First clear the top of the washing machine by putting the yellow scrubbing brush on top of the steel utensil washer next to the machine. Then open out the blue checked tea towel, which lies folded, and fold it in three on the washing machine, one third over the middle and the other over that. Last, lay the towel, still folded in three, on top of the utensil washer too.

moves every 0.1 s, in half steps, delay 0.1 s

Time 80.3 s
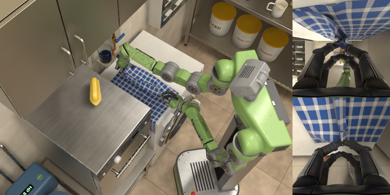C560 R471969573483598512444500417000t518496647i518511646m482505647r482495647e549906527 L543969520437545563429500429000t518506648i518490648m482496647r482506647e618951412

R455554434501490504500 L453544440489488488500
R467550450501492504500 L465542454489490491500
R480538465500494503500 L477532467493492493500
R492520481501496502500 L491516484
R501504494501498502500 L501504494499498498500
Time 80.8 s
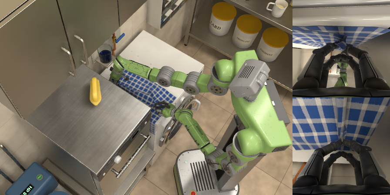C560 R463981561481598511450500413000t518496647i518511646m482505647r482495647e545908522 L534979509437554555435500424000t518506648i518490648m482496647r482506647e616951410

hold
L502498499
hold
hold
hold
hold
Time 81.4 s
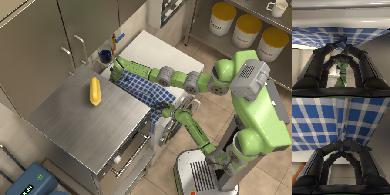C560 R463981561480597511450500413000t518496647i518511646m482505647r482495647e545908522 L534979509437555554435500424000t518506648i518490648m482496647r482506647e616951410

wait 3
Rt501519488i500471484m500473482r500528482 Lt501478487i500533481m500529481r500471482
Rt501502496i500488494m500492493r500509493 Lt501495494i500514491m500509492r500490492
Rt500483500i500509500m500515499r500486499 Lt501514499i500491498m500485499r500513499
Rt500479500i500518501m500523500r500477500 Lt500519499i500481499m500476500r500522500
Rt500477501i500522502 Lt500522501i500477501
